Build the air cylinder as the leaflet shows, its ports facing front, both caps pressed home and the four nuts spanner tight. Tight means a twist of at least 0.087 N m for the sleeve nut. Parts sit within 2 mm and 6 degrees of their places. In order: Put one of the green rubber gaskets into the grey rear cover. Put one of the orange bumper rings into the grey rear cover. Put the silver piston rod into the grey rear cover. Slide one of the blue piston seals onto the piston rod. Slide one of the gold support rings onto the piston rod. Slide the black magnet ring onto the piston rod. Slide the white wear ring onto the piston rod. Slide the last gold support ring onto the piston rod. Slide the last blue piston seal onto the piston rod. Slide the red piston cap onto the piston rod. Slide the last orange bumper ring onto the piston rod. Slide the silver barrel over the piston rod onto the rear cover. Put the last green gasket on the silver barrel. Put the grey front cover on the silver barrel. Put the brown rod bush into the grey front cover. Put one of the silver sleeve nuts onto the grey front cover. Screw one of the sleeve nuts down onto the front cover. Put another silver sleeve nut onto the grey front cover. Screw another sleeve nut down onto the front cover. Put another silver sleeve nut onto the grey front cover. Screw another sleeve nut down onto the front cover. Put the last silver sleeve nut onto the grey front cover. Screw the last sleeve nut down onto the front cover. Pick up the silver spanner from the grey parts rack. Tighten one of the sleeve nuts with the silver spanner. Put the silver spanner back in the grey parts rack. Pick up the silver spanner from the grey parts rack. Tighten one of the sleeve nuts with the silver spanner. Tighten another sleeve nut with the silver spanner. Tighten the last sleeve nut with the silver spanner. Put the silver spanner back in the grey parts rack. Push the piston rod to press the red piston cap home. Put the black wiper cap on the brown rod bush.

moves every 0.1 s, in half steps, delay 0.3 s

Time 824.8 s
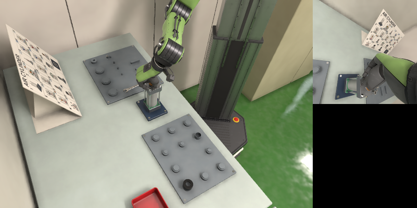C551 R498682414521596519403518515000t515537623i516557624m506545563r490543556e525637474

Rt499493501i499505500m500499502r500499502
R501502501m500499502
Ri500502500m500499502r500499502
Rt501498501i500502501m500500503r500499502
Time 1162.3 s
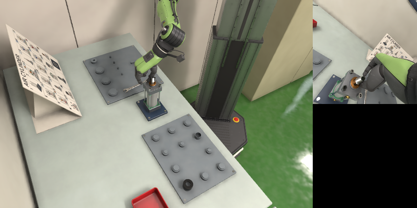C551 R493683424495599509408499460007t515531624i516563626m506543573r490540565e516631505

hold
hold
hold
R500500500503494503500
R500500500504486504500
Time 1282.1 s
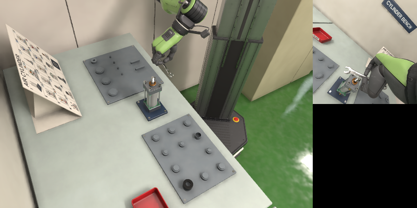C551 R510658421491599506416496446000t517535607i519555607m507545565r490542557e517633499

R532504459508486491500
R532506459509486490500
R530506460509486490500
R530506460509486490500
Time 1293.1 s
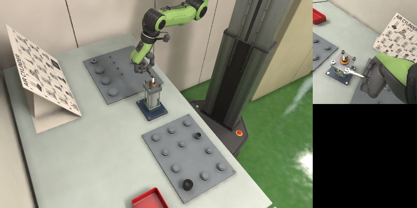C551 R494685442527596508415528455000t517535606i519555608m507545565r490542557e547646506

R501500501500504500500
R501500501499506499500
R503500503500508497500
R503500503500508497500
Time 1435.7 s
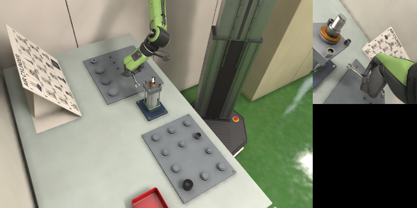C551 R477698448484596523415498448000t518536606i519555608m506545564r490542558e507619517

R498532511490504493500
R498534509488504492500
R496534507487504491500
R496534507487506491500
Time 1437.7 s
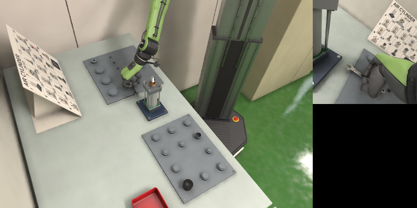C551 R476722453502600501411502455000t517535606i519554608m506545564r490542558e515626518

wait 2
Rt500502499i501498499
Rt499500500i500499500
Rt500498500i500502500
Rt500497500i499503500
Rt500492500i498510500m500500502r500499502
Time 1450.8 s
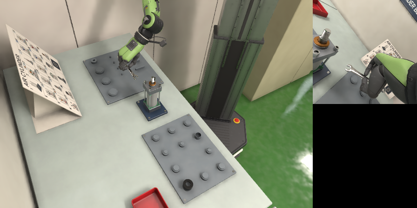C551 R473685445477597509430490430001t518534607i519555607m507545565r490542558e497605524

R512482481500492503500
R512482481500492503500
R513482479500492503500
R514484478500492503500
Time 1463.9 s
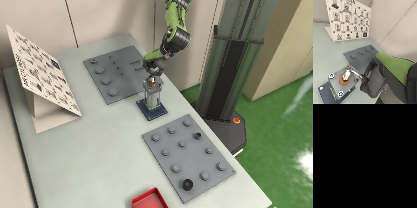C551 R501686437504599489418510556000t518535607i519555608m507545565r490542558e525640502

R500492506499496501500
R496490507504490501500
R493490507508484500500
R489490506511478499500
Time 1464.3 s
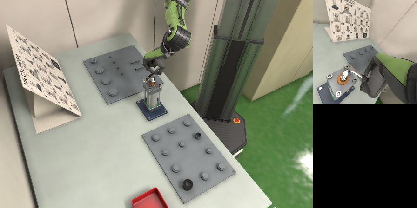C551 R501685438503599488417509555000t518535607i519555608m507545565r490542558e525639504

R486490504515474498500
R483488501518470498500
R483488498520468496500
R481488497518466498500
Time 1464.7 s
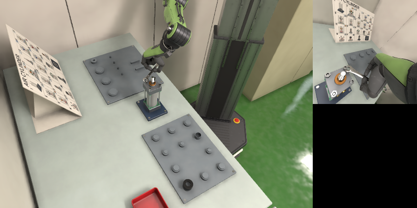C551 R499683440504600495410506544000t518535607i519555608m507545565r490542558e522638505

R481490497517466499500
R481494497513466501500
R483496498509468502500
R483496498506468503500
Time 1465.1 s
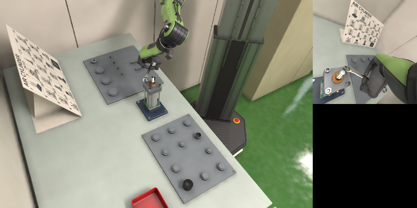C551 R496680440505599510403503523000t518535607i519555608m507545565r490542558e519636504

R484496497506466503500
R486496495504466504500
R486498495504468504500
R485498492504468504500
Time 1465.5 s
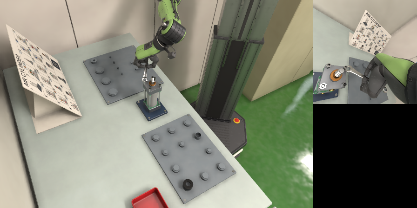C551 R492679440501599517400501502000t517535607i519555608m507545565r490542558e517634506

R487498491506468505500
R488496489504470504500
R491496492503474505500
R493498493502482504500
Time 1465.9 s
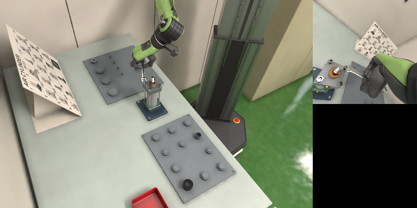C551 R489679440493598521403498475000t517535607i519556608m507545565r490542558e513629511

R496500496500488503500
hold
hold
hold
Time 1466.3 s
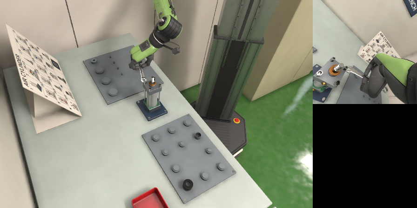C551 R486678438487597521409496459000t517535607i519556608m507545565r490542558e511627513

R501498499
R500496500501500501500
R499496501
R496496504503500503500
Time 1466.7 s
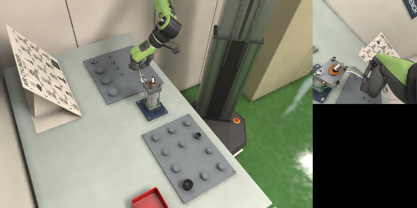C551 R486678438486597521409496458000t517535607i519556608m507545565r490542558e510627513

R496494507
R497494506503500503500
R497492503504498501500
R497490500503496503500
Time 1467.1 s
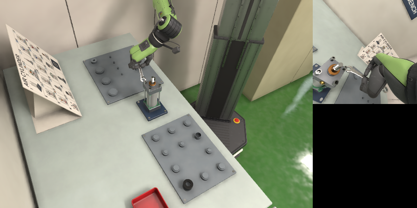C551 R486677439485596522410496458000t518535607i519556608m507545565r490542558e510626513

R496490496503490503500
R495492493502484504500
R494492489502476504500
R492494488502470507500
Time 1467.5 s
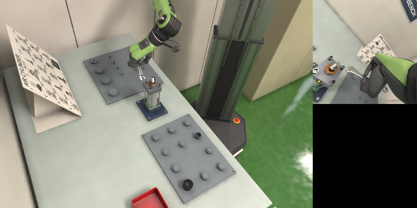C551 R485675439482596524411495454000t518535607i519556608m507545565r490542558e509625513

R492496488500468506500
R492498488500466506500
R492498488500466506500
R492498488500466506500
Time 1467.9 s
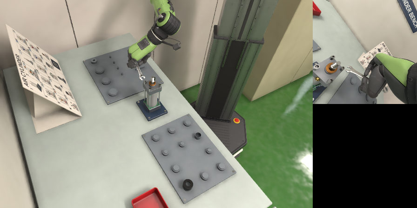C551 R483674437474594520422492438000t518535607i519556608m507545565r490542558e505621516

R494498486497468506500
R496500486497468503500
R496502486497466503500
R495502488497466503500
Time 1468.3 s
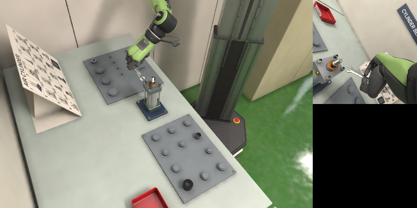C551 R480674434466593513440489421000t518535607i519556608m507545565r490542558e501614519

R497500489497468500500
R498500490496472499500
R498502490497476497500
R500502492499480499500
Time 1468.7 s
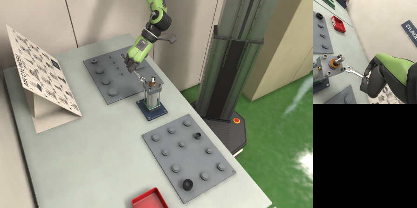C551 R479674431462593504458487410000t518535607i519556608m507545565r490542558e497607520

R500500494500488500500
hold
hold
hold
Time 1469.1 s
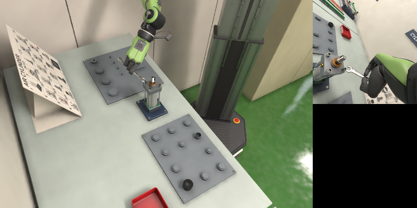C551 R479674429463593496474486404000t518535607i519556608m507545565r490542558e493599519

R500504503498500493500
R500508506495500488500
R499510507493500483500
R497510506493500483500
R500508503
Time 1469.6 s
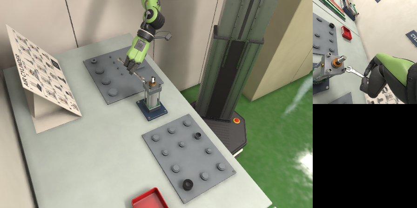C551 R479675429466594495474485405000t518535607i519556608m507545565r490542558e491597519

R503504500499500499500
R504500498502500504500
R503498497502500507500
R503498497502502507500
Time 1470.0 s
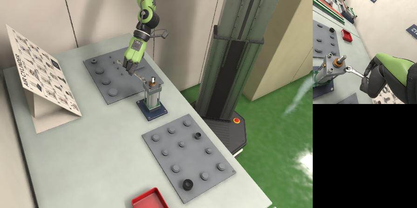C551 R479677430474596492473485405000t518535607i519556608m507545565r490542558e491595519

R501498499503502508500
R503496497505500510500
R505496497505500510500
R505496497506500511500
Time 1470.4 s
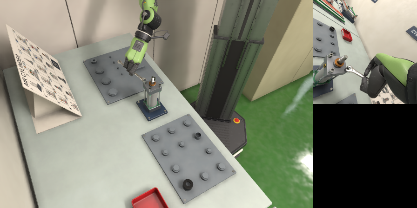C551 R479677429470595493473485405000t518535607i519556608m507545565r490542558e492598520

R505496497506500511500
R505496497506500511500
R505496497508500510500
R504498498506500508500
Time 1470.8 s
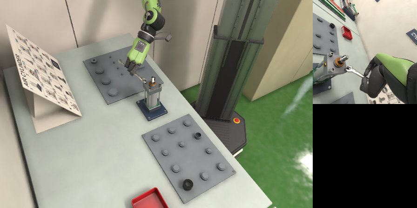C551 R480676429463593497474486405000t518535607i519556608m507545565r490542558e495603520

R501498499505500507500
R503500500
R503502500501500501500
R500504500500500500500
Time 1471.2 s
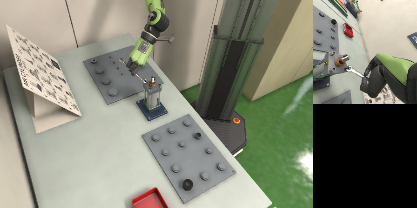C551 R480675429457590501474489404000t518535607i519556608m507545565r490542558e497607520

R499504501499500499500
hold
hold
hold
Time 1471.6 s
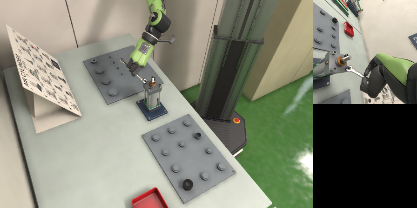C551 R481676429456590502475490404000t518535607i519556608m507545565r490542558e498609520

R500502500497500497500
R497504500496498496500
R497504500496498496500
R497504500496498496500
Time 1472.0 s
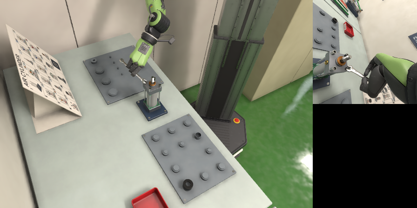C551 R481676429457590501474489404000t518535607i519556608m507545565r490542558e498609520

R499504501497500495500
R500504503497502495500
R500502503498504496500
R500502503500504500500
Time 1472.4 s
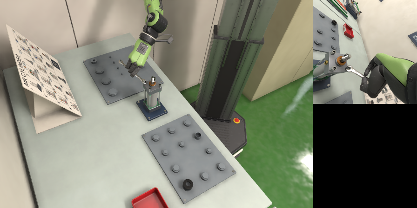C551 R480677429461592498475487404000t518535607i519556608m507545565r490542558e497606521

Rt499504498i501496498
R501500499501500501500
R501498499501500501500
hold
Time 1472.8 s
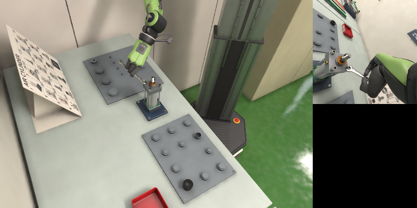C551 R480678429462592498473487405000t518535607i519556608m507545565r490542558e497607521

hold
hold
R500500503500502500500
R500502503499504499500
R502502504498506496500
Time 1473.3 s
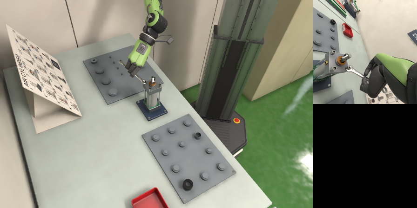C551 R480678429461592499473487405000t518535607i519556608m507545565r490542558e498607521

R502500504498510496500
R503500508498518496500
R505502510500524494500
R503504511500526494500
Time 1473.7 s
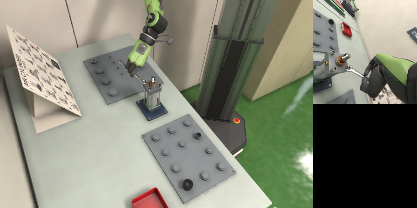C551 R480678430463593500468487406000t518535607i519556608m507545565r490542558e498608521

R505502510498526493500
R506502511497528492500
R506502511497528492500
R506504511497526492500
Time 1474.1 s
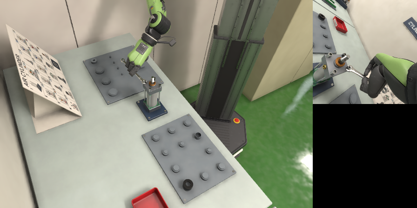C551 R481679432467594505451488414000t518535607i519556608m507545565r490542558e501612521

R508504510497526492500
R509504511494526492500
R509504511494528492500
R508504510494526492500
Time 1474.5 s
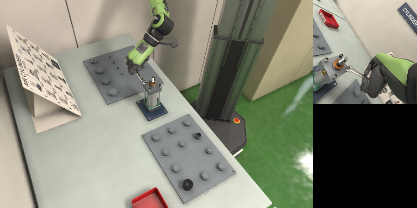C551 R482680434473596508436489424000t518535607i519556608m507545565r490542558e503615520

R509504508494526492500
R510504509491526492500
R510506509490528491500
R510508509490528491500
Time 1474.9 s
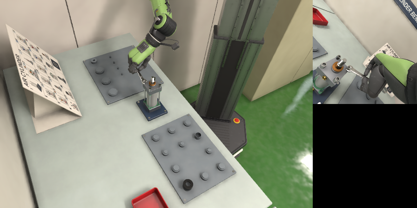C551 R484681436481598508422490438000t517535607i519556608m507545565r490542558e505618520

R510508509488526492500
R512506508487526491500
R513508509484528491500
R513510506482528490500
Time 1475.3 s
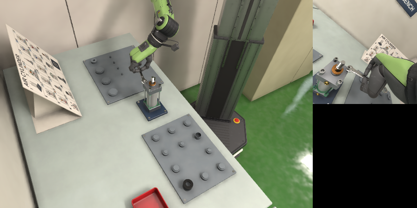C551 R487682438490599503410492458000t517535607i519556608m507545565r490542558e508621520

R513508506485526489500
R514506505490526491500
R516504503494528492500
R514502502495528493500
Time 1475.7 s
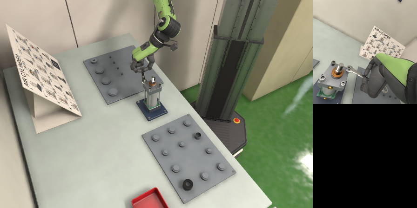C551 R489684439496600492403495478000t517535607i519556608m507545565r490542558e510623521

R516500501498526493500
R516500501500526494500
R516500501500526494500
R514500499500526494500
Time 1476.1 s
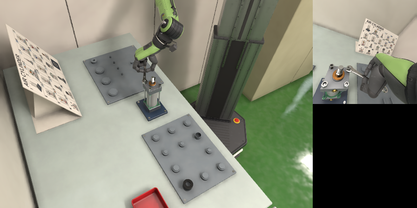C551 R492685439500599489400499498000t517535607i519556608m507545565r490542558e514628519

R515500498500528494500
R515498498500528494500
R515498498503528494500
R514498496505526494500
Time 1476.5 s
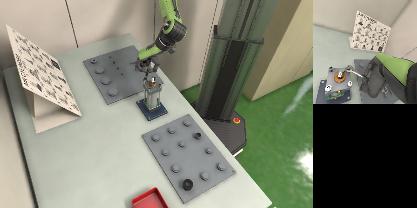C551 R495685439502599489402504518000t517535607i519556608m507545565r490542558e518633515

R515498495505526494500
R514496494505526494500
R514494494505528494500
R514498494500528497500
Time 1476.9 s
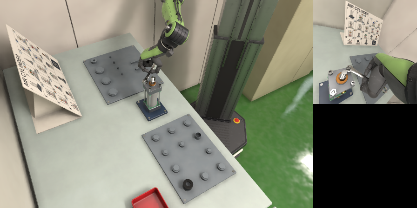C551 R498685438504599490407507537000t517535607i519556608m507545565r490542558e522637508

R514504494492526500500
R510504495490518502500
R505500497493510502500
hold
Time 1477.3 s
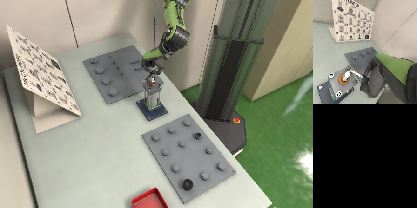C551 R501685437504599489417509554000t517535607i519556608m507545565r490542558e525640502

hold
hold
hold
hold
hold
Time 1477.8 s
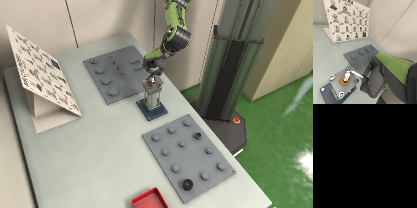C551 R501685436503599486419511558000t517535607i519556608m507545565r490542558e526640502

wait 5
R501500499
hold
R501500499501498499500
R500498500504494498500
R496496502506488500500
R495496503508486500500
R496496502507488498500
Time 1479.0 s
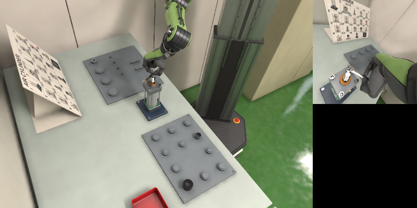C551 R501685436503599487418510557000t517535607i519556608m507545565r490542558e526640502

R497498500504492498500
R499498501501494501500
R500500506t501504498
R505498507
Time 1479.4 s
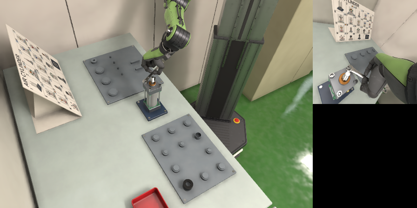C551 R500684437505600492414508550000t517535607i519556608m507545565r490542558e524639502

R505498507
R505498507
R503500508
R503500508
